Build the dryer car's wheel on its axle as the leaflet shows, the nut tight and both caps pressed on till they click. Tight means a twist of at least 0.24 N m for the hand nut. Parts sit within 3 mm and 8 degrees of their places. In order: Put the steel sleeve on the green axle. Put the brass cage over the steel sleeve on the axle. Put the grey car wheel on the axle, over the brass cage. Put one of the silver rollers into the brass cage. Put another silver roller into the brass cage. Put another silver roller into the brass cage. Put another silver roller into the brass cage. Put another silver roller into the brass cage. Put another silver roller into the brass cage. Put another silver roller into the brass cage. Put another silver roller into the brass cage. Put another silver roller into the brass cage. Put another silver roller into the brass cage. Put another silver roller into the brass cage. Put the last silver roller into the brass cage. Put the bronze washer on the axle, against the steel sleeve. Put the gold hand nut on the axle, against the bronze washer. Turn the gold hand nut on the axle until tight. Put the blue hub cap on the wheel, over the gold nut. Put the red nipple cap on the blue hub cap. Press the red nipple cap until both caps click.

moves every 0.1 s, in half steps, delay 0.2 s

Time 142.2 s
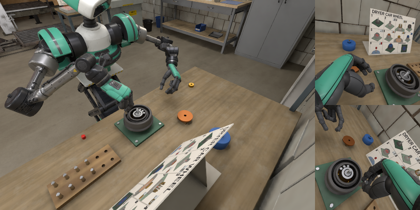C543 R472609377500600499599500483002t515537624i524555626m505553625r491541557l479541551e376602366 L511619409446567449431500572028t515475624i524432625m506432625r490459566l478460560e516611534

R514554529e496520505
R503552509501498498500r500502499
R500532500
R500516500
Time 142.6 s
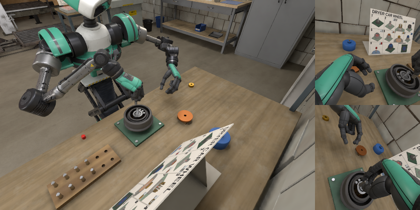C543 R477616385500600500599500489002t515537624i524555626m505553625r490542556l478542551e379606367 L511619409446567449431500572028t515475624i524432625m506432625r490459566l478460560e516611534

hold
hold
hold
R499502497
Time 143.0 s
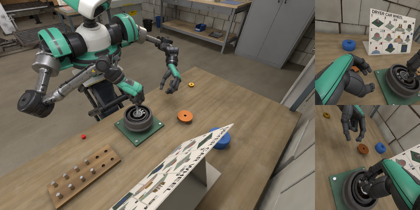C543 R477619385500600500599500489002t515537624i524555626m505553625r490543556l478542551e378607368 L511619409446567449431500572028t515475624i524432625m506432625r490459566l478460560e516611534

R499504497
R501506498
R500508500
R500510500
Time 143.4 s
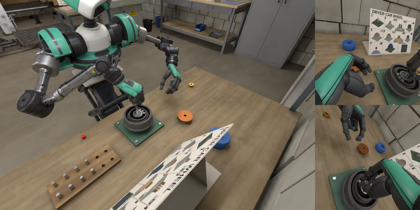C543 R477620385500600500599500489002t515537624i524555626m505553625r490543556l478542551e378607368 L511619409446567449431500572028t515475624i524432625m506432625r490459566l478460560e516611534

R500510500
R500512500
R500516500
R500522500
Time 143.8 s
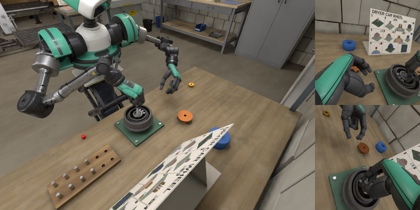C543 R477622385500600500599500489002t515537624i524555626m505552625r490543556l478542551e377608368 L511619409446567449431500572028t515475624i524432625m506432625r490459566l478460560e516611534

R500524500
R500518500t500511496i498490496m501496498
hold
hold
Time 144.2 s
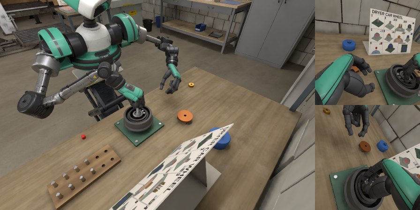C543 R477626385500600500599500489002t515537624i524555626m506553625r490543556l478542551e376609369 L511619409446567449431500572028t515475624i524432625m506432625r490459566l478460560e516611534

hold
Rt500506498i499496498m500497499
R499496502t501500500i500501500m499500500
Rt500499500m500501500
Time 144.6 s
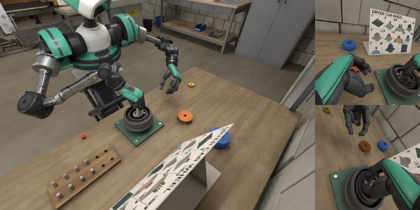C543 R477626384500600500599500489002t515536624i524554625m507553625r490543556l478542551e376610369 L511619409446567449431500572028t515475624i524432625m506432625r490459566l478460560e516611534

Rt500499500i500502500m500502500
Rt500498500i500502500m500502500
R500496500t500497500i500503500m500503500
R498486499t500491500i500511500m500512500r500498504l500499503
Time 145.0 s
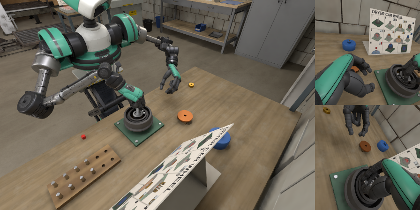C543 R477626385500600500599500489008t515534624i525557625m506556625r490543556l478542551e376609369 L511619409446567449431500572028t515475624i524432625m506432625r490459566l478460560e516611534

R499470497t500491500i499511500m500513500
R496450492500502500500t500494500m500510500r500498507l501498506
R489440482500504500500r500500504l500499503
R463462451500510500500r500500504
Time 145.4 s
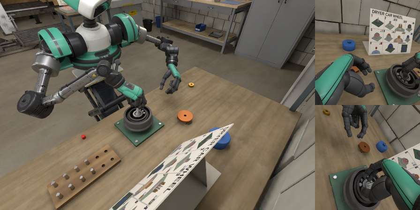C543 R476619384500600500599500488028t515526624i524568625m506568625r490541561l479540555e377607368 L511619409446567449431500572028t515475624i524432625m506432625r490459566l478460560e516611534

R438496418500518500500r500500502l500500502
R418518395500522500500r500500502
R413524389500522500500r500500502
R414526387500524500500l500500502
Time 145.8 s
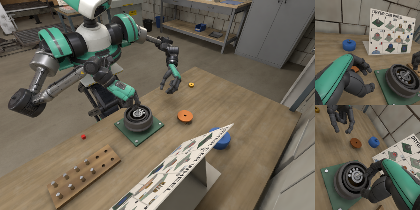C543 R466617370501600500598499478028t515525624i524569625m506569625r490541564l478539557e365605367 L511619409446567449431500572028t515475624i524432625m506432625r490459566l478460560e516611534

R416530388499524502500r500499501
R413528389499524502500r500499501e417466518
R413524389500524500500l501500501e424460520
R414524393500524500500
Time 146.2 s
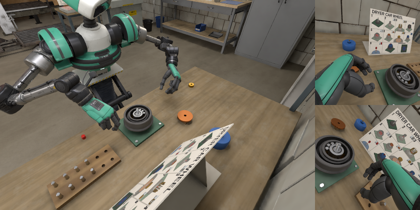C543 R446624344500600500592500461028t515525624i524569625m506569625r490540566l478539559e346600371 L511619409446567449431500572028t515475624i524432625m506432625r490459566l478460560e516611534

R422532402500522500500
R443552428500516500500
R466564454
R485564481499504502500
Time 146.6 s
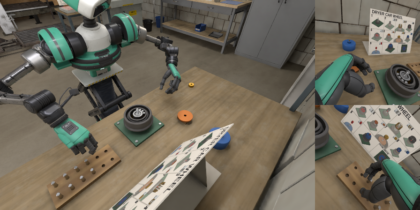C543 R433632327501600501586500449028t515525624i524569625m506569625r490540566l479539560e336594374 L511619409446567449431500572028t515475624i524432625m506432625r490459566l478460560e516611534

R495548494
R499526502
hold
R500500500
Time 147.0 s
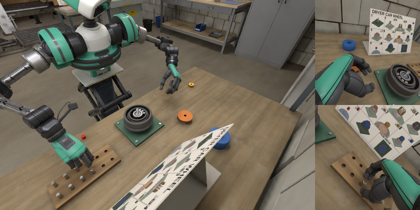C543 R431640325500600501585500448028t515525624i524569625m506569625r490540566l479539560e335595375 L511619409446567449431500572028t515475624i524432625m506432625r490459566l478460560e516611534

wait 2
R502502501t500503501i500495500m500495500
R504504501
Rt500504500i500494500m500495500
Rt500505500i500494500m500495500
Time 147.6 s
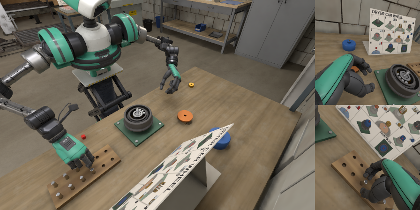C543 R432640325500600500585500448025t515526624i524566626m506566625r490540566l479539560e335596375 L511619409446567449431500572028t515475624i524432625m506432625r490459566l478460560e516611534

Rt500505500i500494500m500495500
Rt500504500i500494500m500495500
Rt500505500i500494500m500495500
Rt500505500i500494500m500495500
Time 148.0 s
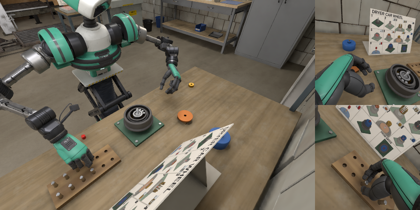C543 R432641325500600500585500448011t515532625i524558626m506559625r490540566l479539560e336596375 L511619409446567449431500572028t515475624i524432625m506432625r490459566l478460560e516611534

Rt500505500i500494500m500495500
R499498502t500502499i500498499m500499499
R500484500t501507497i499496498m500497498r500500499l500500499
R502464501t501513495i498495497m499495497r500500497l500500497
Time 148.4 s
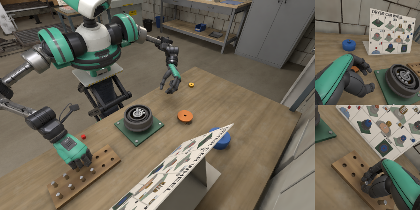C543 R432641325500600500585500448005t515535625i524554627m506556626r490540566l479539560e335596375 L511619409446567449431500572028t515475624i524432625m506432625r490459566l478460560e516611534

R506440506500498500500t502515495i498494497m499493497
R513426519500494500500r500500497l501500497
R533430548500482500500i498494498r500500497l501501498
R554444576500468500500r500500497l501501498
